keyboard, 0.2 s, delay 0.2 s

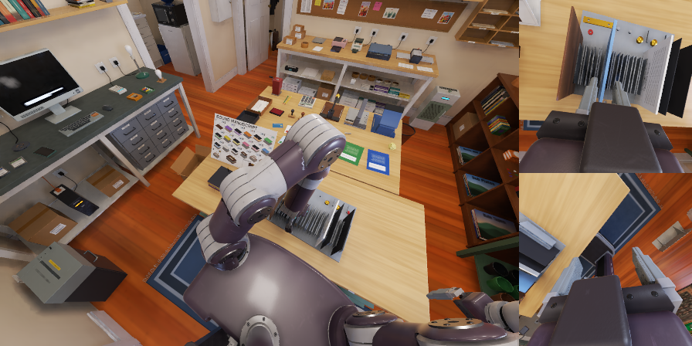R 521 610 -36, 1 100 0, 39 0 -92, 94. L 167 698 340, 28 86 44, 85 -1 -52, 30. Base. Head 33 54. Camera 916, 0 81 59, 100 0 0

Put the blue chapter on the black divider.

R> w1 L> f1
